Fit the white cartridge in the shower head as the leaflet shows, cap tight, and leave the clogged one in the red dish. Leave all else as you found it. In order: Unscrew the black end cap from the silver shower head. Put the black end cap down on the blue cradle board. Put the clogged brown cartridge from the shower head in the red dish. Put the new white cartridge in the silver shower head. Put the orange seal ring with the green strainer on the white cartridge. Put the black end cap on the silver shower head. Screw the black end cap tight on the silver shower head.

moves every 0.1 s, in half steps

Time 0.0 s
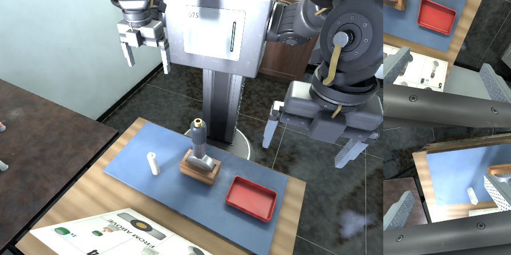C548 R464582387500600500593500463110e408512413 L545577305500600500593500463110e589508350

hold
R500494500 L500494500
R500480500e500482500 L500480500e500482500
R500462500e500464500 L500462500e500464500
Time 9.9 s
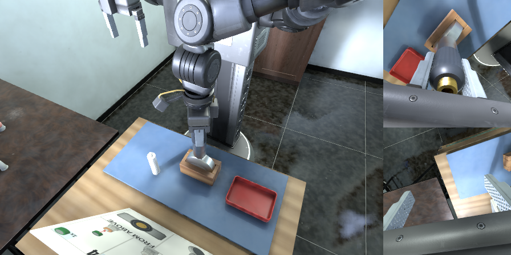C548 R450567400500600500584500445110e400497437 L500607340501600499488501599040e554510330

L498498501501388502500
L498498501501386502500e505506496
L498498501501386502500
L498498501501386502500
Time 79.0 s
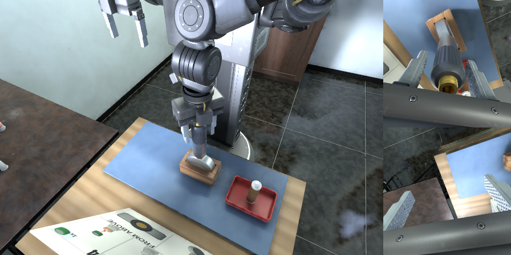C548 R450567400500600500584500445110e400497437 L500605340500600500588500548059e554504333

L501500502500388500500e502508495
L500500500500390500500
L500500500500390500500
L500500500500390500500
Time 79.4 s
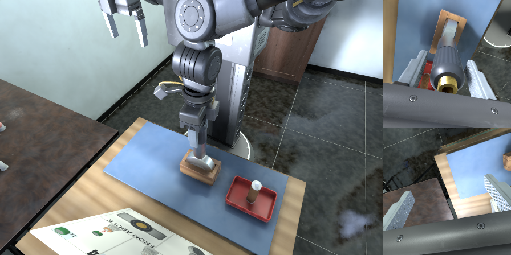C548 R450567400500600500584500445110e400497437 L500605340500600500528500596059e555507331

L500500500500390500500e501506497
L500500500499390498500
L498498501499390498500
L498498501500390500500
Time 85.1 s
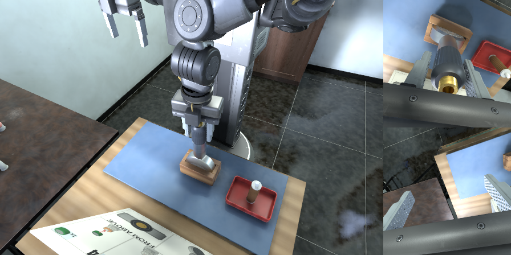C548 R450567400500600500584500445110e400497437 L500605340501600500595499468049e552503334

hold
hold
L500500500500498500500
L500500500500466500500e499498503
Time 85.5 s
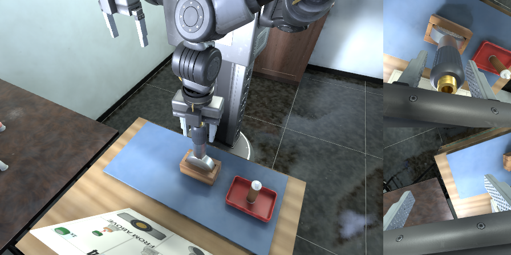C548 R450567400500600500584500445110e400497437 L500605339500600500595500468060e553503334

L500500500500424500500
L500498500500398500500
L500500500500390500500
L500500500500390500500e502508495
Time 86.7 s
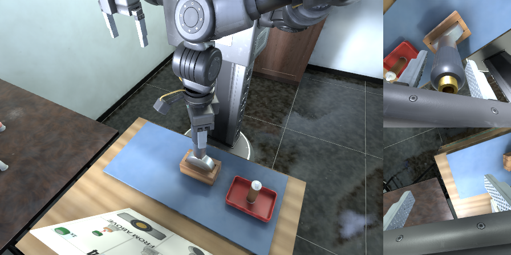C548 R450567400500600500584500445110e400497437 L500605340500600500471500596060e555508330

L500500500500390500500
L498498501500390500500
L500500500499388498500e498506496
L500500500500388500500
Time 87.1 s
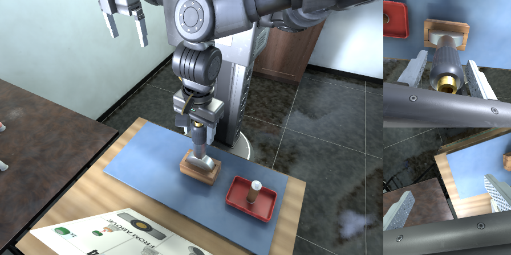C548 R450567400500600500584500445110e400497437 L500605340500600500412500548060e555510329

L500500500500390500500
L500498500500392500500
L500498500500390500500e499504498
L500500500500390500500
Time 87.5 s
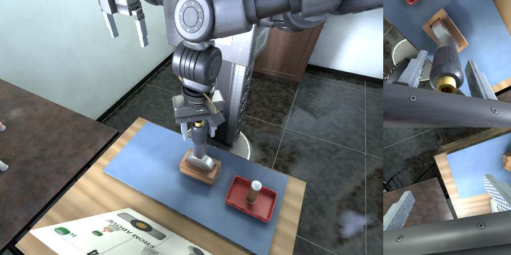C548 R450567400500600500584500445110e400497437 L500605339500600500404500473060e556512328

L501500502500390500500
L501502502500390500500
L502502499500392500500e498508496
L499502498502424499500
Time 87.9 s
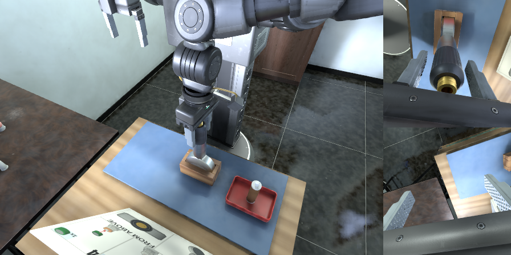C548 R450567400500600500584500445110e400497437 L500605340500600500450499413060e556514327

hold
L500500500500494500500
hold
hold
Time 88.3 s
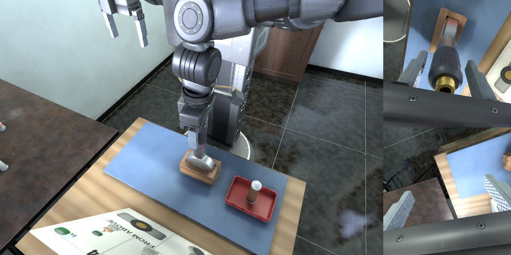C548 R450567400500600500584500445110e400497437 L500606339500600500464500407060e556514327

L501500502500500500460
L501500502500500500460
L500500500500500500460
L500498500500500500460
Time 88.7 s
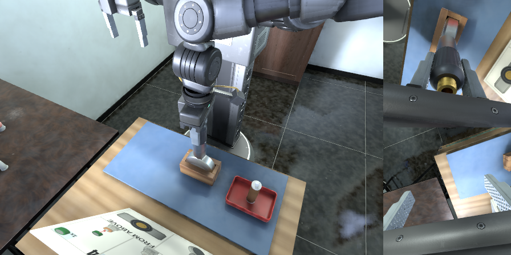C548 R450567400500600500584500445110e400497437 L500606339500600500464500407039e556514327

L500498500500500500490
L500500500500500500490
L500500500500516500490
L500500500500556500500
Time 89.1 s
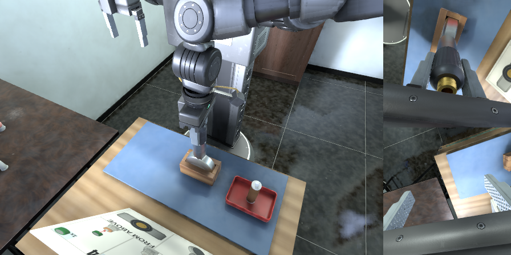C548 R450567400500600500584500445110e400497437 L500606339500600500456500410039e556514327

L500498500500592500500e498490505
L498498501500608500500
L498498501500610500500
L498498501498610501500e497488508
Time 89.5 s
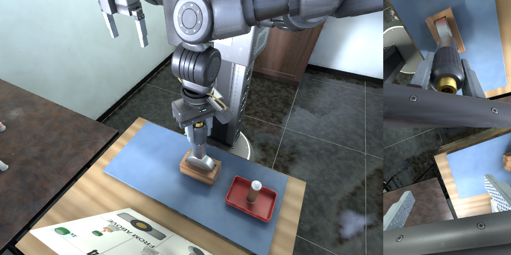C548 R450567400500600500584500445110e400497437 L500606339500600501407501464039e555513327

L498498501498610501500
L498498501498610501500
L499498498499610503500e501488506
L499498498501610502500
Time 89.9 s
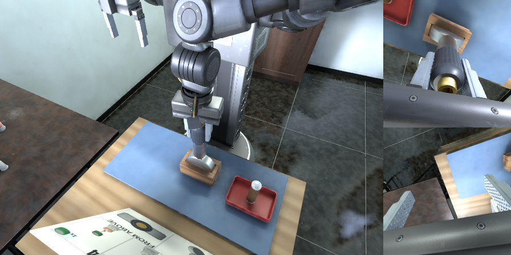C548 R450567400500600500584500445110e400497437 L500606340501600501408500540039e555511329

L499498498499610503500
L500498500499610503500
L500498500499610503500e501486506
L500498500499610503500
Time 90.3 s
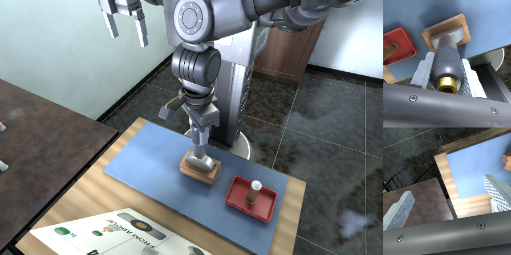C548 R450567400500600500584500445110e400497437 L500606339501600500462500593039e554509330

L500498500499612503500
L498498501499610503500
L497498499501612502500e498486510
L497498499501610502500
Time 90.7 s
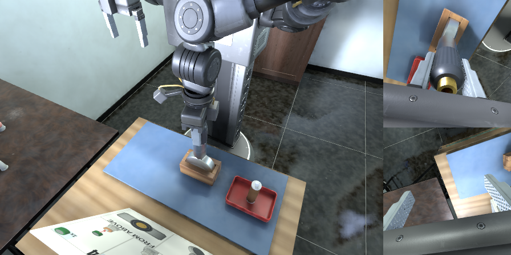C548 R450567400500600500584500445110e400497437 L500606339501600500538499592039e554507331

L498498501501610502500
L497498503499610503500
L496498502501610502500
L498498501501610502500e499488507
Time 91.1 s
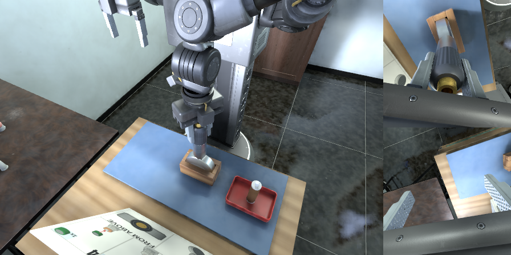C548 R450567400500600500584500445110e400497437 L500606339501600500592499539039e553505332

L498500501501612502500
L498500501501610502500
L496498502501594502500
L498498501501554502500
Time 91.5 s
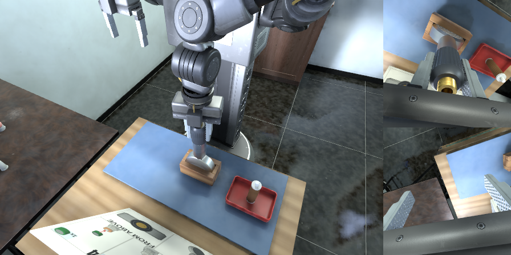C548 R450567400500600500584500445110e400497437 L500606339501600499596499471039e552503334

hold
hold
L498498501501500502521
hold
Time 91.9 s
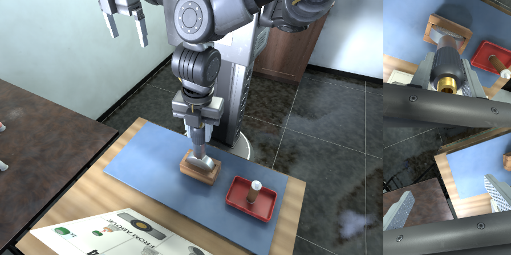C548 R450567400500600500584500445110e400497437 L500606339501600500595499468039e552503334

hold
hold
L501500502500496500500
L501500502500464500500e501498502
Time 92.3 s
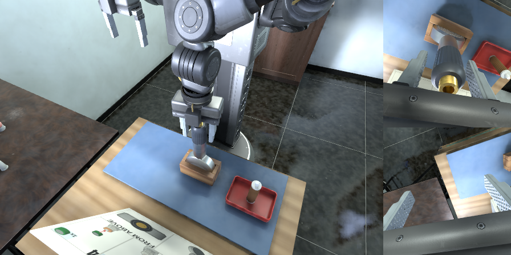C548 R450567400500600500584500445110e400497437 L499606339500600500595500469060e553503334

L501502502500424500500
L502500499500398500500
L502500499500390500500e506508493
L500500500500390500500
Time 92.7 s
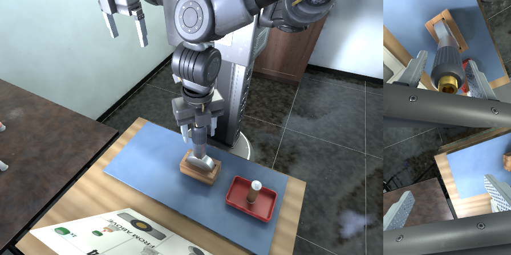C548 R450567400500600500584500445110e400497437 L500606339500600500592500540060e553504333

L500500500500390500500
L500500500500390500500
L500500500500390500500e504508494
L502502499500390500500
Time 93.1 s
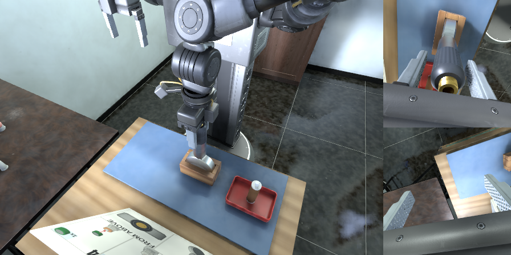C548 R450567400500600500584500445110e400497437 L500606339500600500538500593060e554507331

L500500500500390500500
L500500500500390500500e503508497
L500498500498390501500
L500498500498390501500
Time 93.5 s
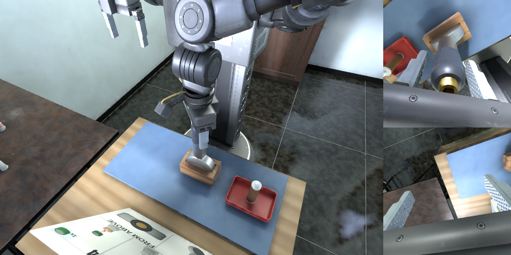C548 R450567400500600500584500445110e400497437 L500606339500600500462500592060e555508330

L500500500500390500500
L500500500500390500500e500508496
L500500500500390500500
L500498500500392500500
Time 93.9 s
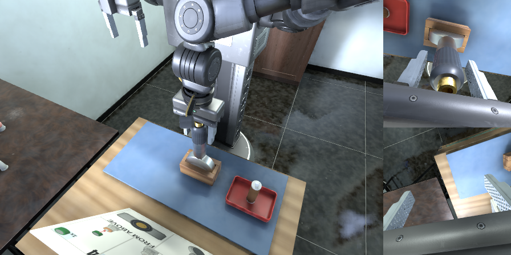C548 R450567400500600500584500445110e400497437 L500606339500600500408500539060e555510329

L500500500500390500500e500508496
L498500501500390500500
L501500502500390500500
L501500502500390500500e502508495
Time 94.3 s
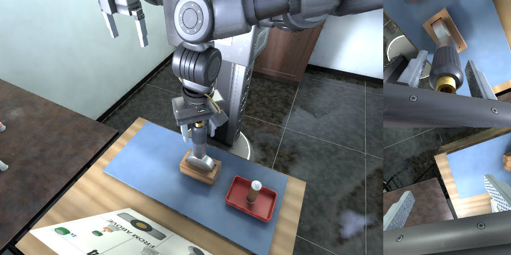C548 R450567400500600500584500445110e400497437 L500606339500600500407500464060e556513328

L501500502500390500500
L500500500500390500500
L500500500500394500500e501508497
L500500500500426500500
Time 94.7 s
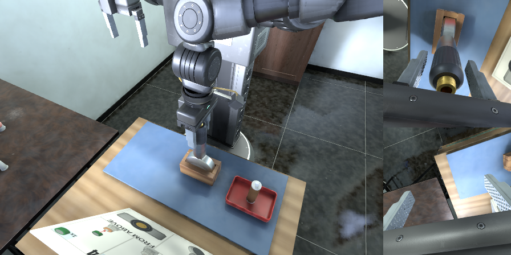C548 R450567400500600500584500445110e400497437 L500606339500600500457500410060e556514327

L501500502500466500500
hold
hold
hold
L500500500500500500460
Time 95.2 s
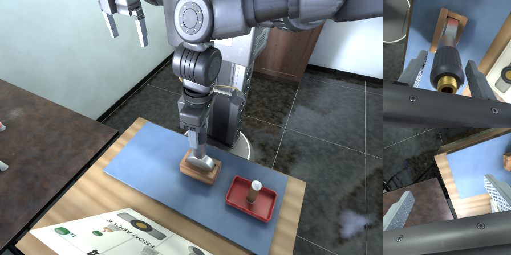C548 R450567400500600500584500445110e400497437 L500606340500600500463500407060e556515327

L500500500500500500460
L500498500500500500460
L500498500500500500460
L500500500500500500490
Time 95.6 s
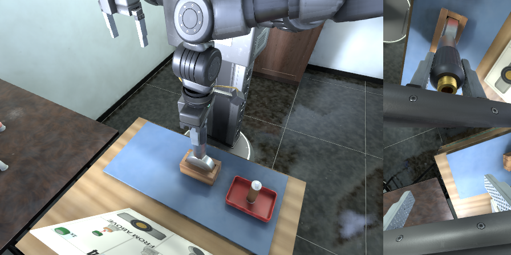C548 R450567400500600500584500445110e400497437 L500606340500600500463500407039e556515327

L500498500500500500490
L500500500500516500490
L500500500500556500500
L498500501500592500500e497490503
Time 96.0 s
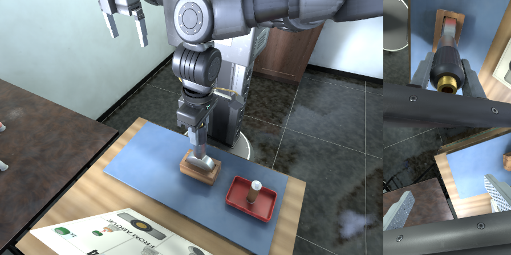C548 R450567400500600500584500445110e400497437 L500606340500600500449500414039e556515327

L498500501500608500500
L500500500500610500500
L500500500500610500500e501490506
L500500500500610500500
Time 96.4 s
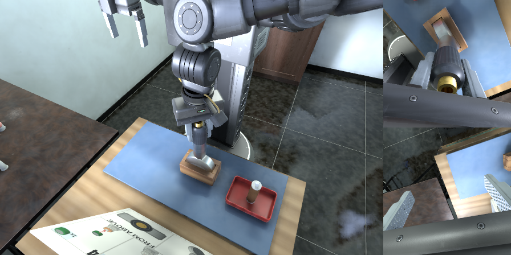C548 R450567400500600500584500445110e400497437 L500606340500600500401501483039e555513328

L500500500500610500500
L499500498501610502500e500490504
L499500498501612502500
L500500500499610503500
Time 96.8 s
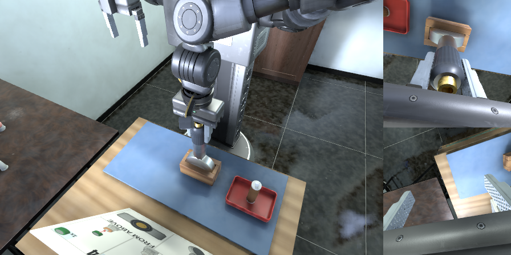C548 R450567400500600500584500445110e400497437 L500606340501600501418500557039e555510329

L498500501499610503500
L497500499499610503500e499488507
L497500499501610502500
L498500501501612502500
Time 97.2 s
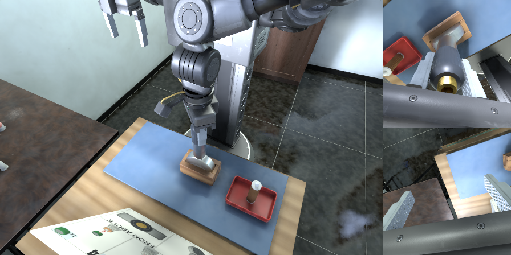C548 R450567400500600500584500445110e400497437 L500606340501600500481500598039e554508330

L498500501499610503500
L498500501501610502500e499488507
L498500501501610502500
L498500501501610502500
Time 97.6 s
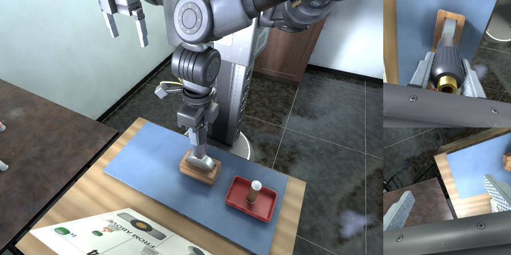C548 R450567400500600500584500445110e400497437 L500606340501600500556500583039e553506331

L498500501501610502500e501490506
L498500501501598502500
L498500501501570502500
L498500501501546502500
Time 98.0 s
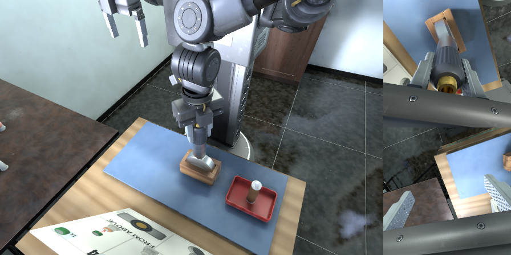C548 R450567400500600500584500445110e400497437 L500606340501600500593499537039e553505333

L500500500501534502500
L500500500501532502500
L500500500501532502500
L498500501501530502500
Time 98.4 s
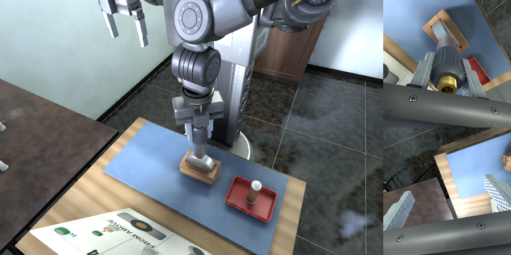C548 R450567400500600500584500445110e400497437 L500606340501600500598499517040e553505333

L498500501501522502500
L500500500500496500500
hold
hold
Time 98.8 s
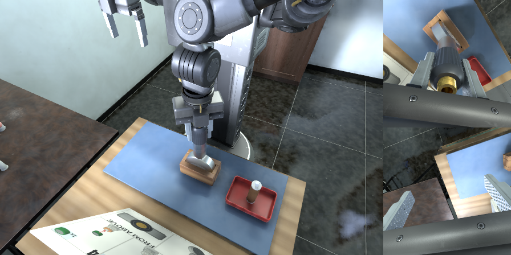C548 R450567400500600500584500445110e400497437 L500606340501600500599499517040e553505333

hold
hold
L500500500498498501530
hold
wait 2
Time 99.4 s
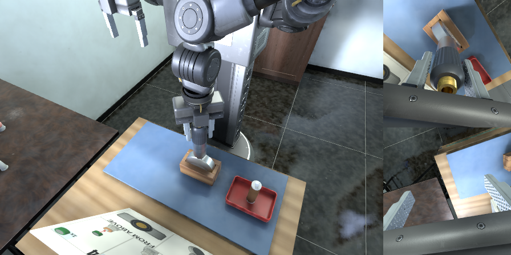C548 R450567400500600500584500445110e400497437 L500606340501600500599499517054e553505333

L502500499500500500500
hold
L500494500
L500478500
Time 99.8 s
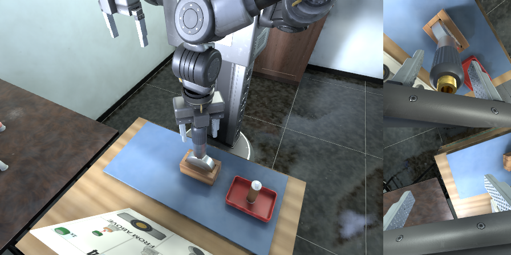C548 R450567400500600500584500445110e400497437 L500606340501600500599499517070e553505333

L499454498
L499426498
L499404503
L508396512e531438543
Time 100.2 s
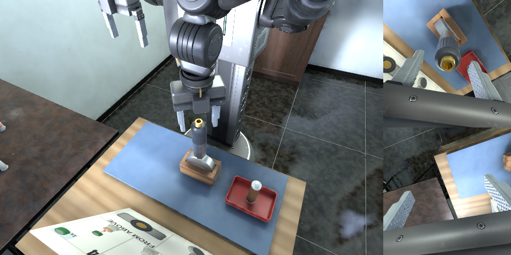C548 R450567400500600500584500445110e400497437 L500595339500600500598500517070e557497337

L521406528e538442544
L543434551e551456536
L561464571e562472525
L569484579e561480518
